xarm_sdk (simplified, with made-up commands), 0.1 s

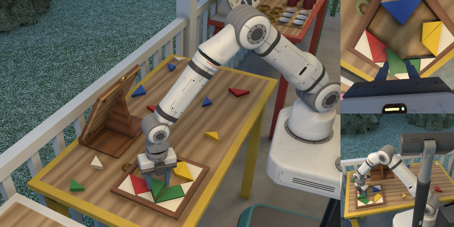R 481 369 57, -1 0 -100, -79 -61 1, 48. Base. Camera 142 1140 960, 29 -75 -60, -94 -35 -1
arm.set_servo_cartesian([480.8, 369.3, 56.6, 179.7, 0.1, -52.4])
arm.set_gripper_position(367)
base.move(0.0, 0.0, 0.0)

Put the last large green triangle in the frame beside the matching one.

arm.set_servo_cartesian([480.0, 368.6, 53.5, 180.1, 0.0, -52.4])
arm.set_gripper_position(337)
base.move(0.1, 0.0, 0.0)
